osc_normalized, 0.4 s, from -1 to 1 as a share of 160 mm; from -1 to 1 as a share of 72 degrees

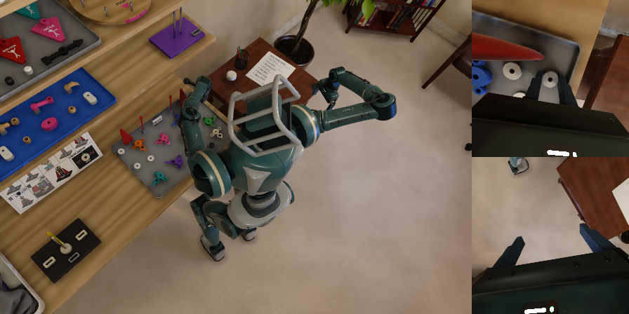R 168 -517 226, 0 0 -100, 99 -17 0, 110. L 577 -57 19, 21 5 -98, 25 -97 0, 31. Base. Camera -341 561 1553, 31 -36 -88, -55 -82 15

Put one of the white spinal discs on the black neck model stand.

[0.000, 0.000, 0.000, 0.000, 0.000, 0.000, -1.00, -0.012, 0.016, 0.107, 0.000, 0.000, 0.000, 1.00, 0.000, 0.000, 0.000]
